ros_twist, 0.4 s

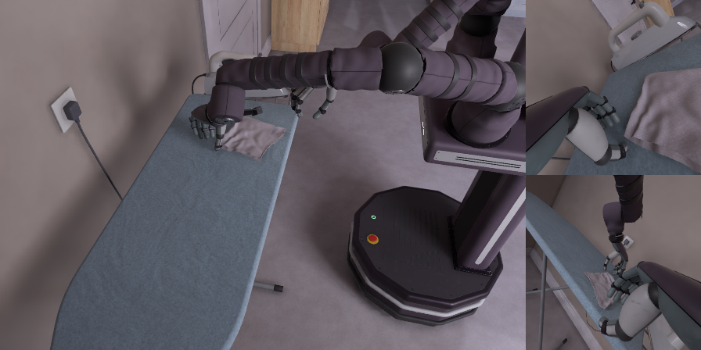R 521 199 955, 34 16 -93, 84 40 37, 36, tips 15 16 139, 21 67 140, 4 67 141, -12 69 136, -28 71 121. L 771 310 902, 15 -6 -99, -61 78 -14, 36, tips 15 -17 140, 21 -67 141, 4 -68 141, -13 -68 136, -27 -71 120. Camera 437 1115 1622, 16 -69 -71, -97 -22 -1

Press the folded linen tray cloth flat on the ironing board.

right_twist: {linear: {x: 0.000, y: 0.000, z: 0.000}, angular: {x: 0.00, y: 0.00, z: 0.00}}
right_gripper: {position: 0.036}
right_thumb: {thumb_x: 0.000, thumb_y: 0.000, thumb_z: 0.000}
right_index: {index_x: 0.000, index_y: 0.000, index_z: 0.000}
right_middle: {middle_x: 0.000, middle_y: 0.000, middle_z: 0.000}
right_ring: {ring_x: 0.000, ring_y: 0.000, ring_z: 0.000}
right_little: {little_x: 0.000, little_y: 0.000, little_z: 0.000}
left_twist: {linear: {x: -0.001, y: -0.003, z: -0.004}, angular: {x: 0.00, y: 0.00, z: 0.00}}
left_gripper: {position: 0.036}
left_thumb: {thumb_x: 0.000, thumb_y: 0.000, thumb_z: 0.000}
left_index: {index_x: 0.000, index_y: 0.000, index_z: 0.000}
left_middle: {middle_x: 0.000, middle_y: 0.000, middle_z: 0.000}
left_ring: {ring_x: 0.000, ring_y: 0.000, ring_z: 0.000}
left_little: {little_x: 0.000, little_y: 0.000, little_z: 0.000}
